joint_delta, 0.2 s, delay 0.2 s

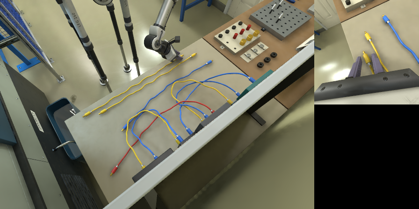R joints -70 106 120 134 127 94 -147, 594 222 22, 16 69 -71, 97 -23 0, 30. Torso joints 676. Base. Camera 1066 -258 769, -35 24 -90, 58 82 -1

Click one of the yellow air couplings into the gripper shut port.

R498499506499509494503470 B500500500
